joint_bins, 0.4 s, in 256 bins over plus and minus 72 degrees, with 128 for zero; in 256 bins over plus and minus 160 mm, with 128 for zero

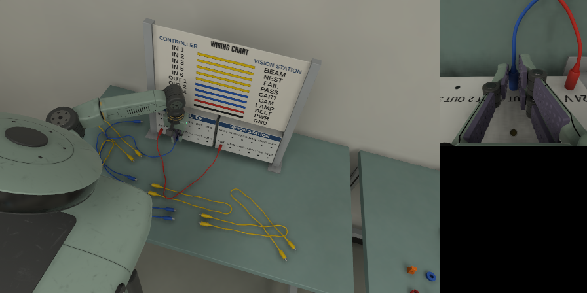R joints -48 98 80 107 88 92 121, 736 -54 73, 16 0 -99, 1 100 0, 12. Torso joints 613. Base. Camera -104 -335 1041, 66 8 -75, 25 -96 12

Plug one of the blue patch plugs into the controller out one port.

127 128 128 129 127 128 127 56 128 128 128 128
